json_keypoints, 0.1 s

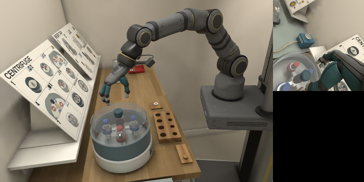R 516 358 238, 2 -1 -100, 79 61 1, 56, tips 13 5 104, 20 74 106, 5 74 105. Base. Camera 339 905 563, 17 -87 -47, -99 -15 -9
{"arm": {"points": [513.8, 359.8, 357.5, 486.3, 334.9, 237.2, 546.4, 381.3, 237.8], "thumb": [12.8, 5.2, 104.1], "index": [20.1, 73.8, 105.7], "middle": [5.0, 73.6, 105.3]}, "base": [0.0, 0.0, 0.000]}

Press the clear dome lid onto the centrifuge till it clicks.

{"arm": {"points": [504.8, 336.2, 382.8, 474.5, 310.1, 262.7, 538.2, 359.4, 262.9], "thumb": [12.8, 2.2, 105.1], "index": [20.1, 75.4, 105.7], "middle": [5.0, 75.6, 105.3]}, "base": [0.0, 0.1, 0.000]}
